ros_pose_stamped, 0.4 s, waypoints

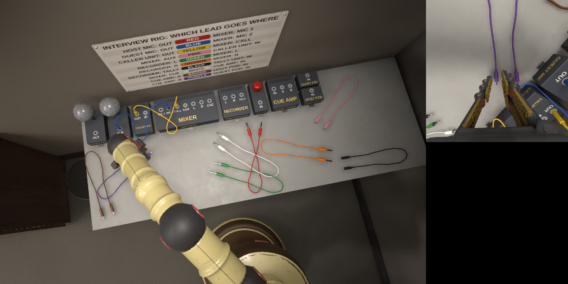R 506 537 46, 6 -5 -100, 62 79 0, 24. Base. Camera 327 219 1294, 21 3 -98, 11 -99 -1
pose: {position: {x: 0.5063, y: 0.5369, z: 0.0456}, orientation: {x: 0.327, y: 0.944, z: -0.015, w: 0.039}}
gripper: {position: 0.0242}
base: {forward: 0.0000, left: 0.0000, turn_left: 0.000}

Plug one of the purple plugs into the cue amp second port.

pose: {position: {x: 0.5026, y: 0.5399, z: 0.0209}, orientation: {x: 0.326, y: 0.945, z: -0.014, w: 0.038}}
base: {forward: -0.0002, left: 0.0004, turn_left: 0.001}
